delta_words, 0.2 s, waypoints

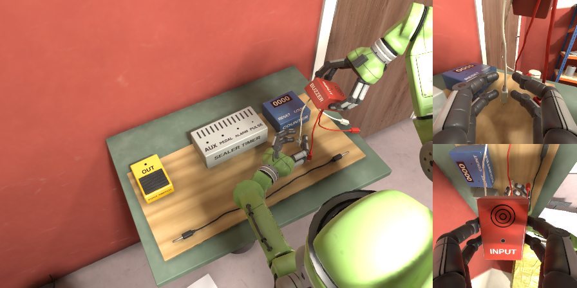R 242 703 674, -66 74 -8, 37 23 -90, 64, tips 19 -42 146, 18 38 146, -18 37 147, -18 -43 147. L 175 877 662, 62 9 78, 79 0 -62, 21, tips 18 19 146, 18 -18 146, -18 -18 146, -18 18 146. Base. Camera 956, -6 80 60, 100 8 0

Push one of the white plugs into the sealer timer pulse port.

R right 1 up 2 tipaway 0 close 15t500522496i500469492m500470492r500531494 L right 6 down 2 away 5 tipaway 0 close 9t500495499i500507498m500507498r500492498 B500500500
